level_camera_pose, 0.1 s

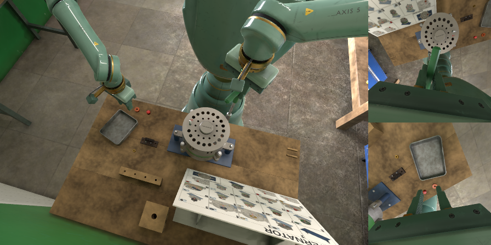R -217 683 383, 0 100 1, -82 0 58, 33. L 150 476 306, 0 100 0, -71 0 71, 14. Base. Camera 1574, 0 91 41, 100 0 0
R446671346500600501418500558033 L537619327500600500429500571014 B500500500

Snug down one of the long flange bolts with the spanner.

L538620327500600500429500571000
